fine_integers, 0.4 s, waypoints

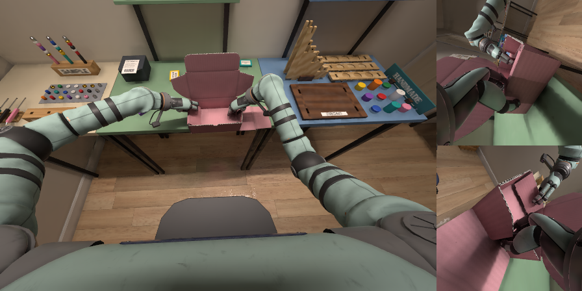R 555 -106 19, 27 -3 -96, -1 100 -4, 12, tips 14 34 103, 16 73 108, 5 43 107. L 553 95 51, 44 -21 -87, -2 97 -24, 23, tips 13 -24 103, 17 -62 105, 3 -58 105. Base. Camera 127 -2 545, 45 -3 -89, -4 -100 1
55461,-10586,1888,-277,28643,-509,1202,1355,3358,10303,1616,7295,10786,470,4345,10682,55317,9509,5109,-1035,26704,-3214,2340,1269,-2369,10344,1747,-6182,10499,285,-5756,10456,0,0,0

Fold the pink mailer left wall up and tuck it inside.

55530,-10705,1568,-236,28673,-558,10,1349,4367,9891,1676,7373,10783,430,3376,10215,55579,9903,3553,-1732,26657,-3258,365,1339,-3085,10244,1746,-5805,10399,395,-5115,10359,11,-16,1
